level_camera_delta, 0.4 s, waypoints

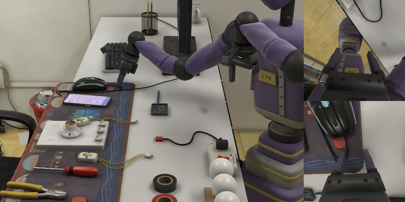R -128 768 1766, -38 93 -3, 1 4 100, 45. L 261 591 1352, 2 100 1, -68 0 73, 68. Camera 784, 0 43 90, 100 1 0

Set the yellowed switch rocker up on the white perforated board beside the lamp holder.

R507510495500498496499 L499500500500500500500
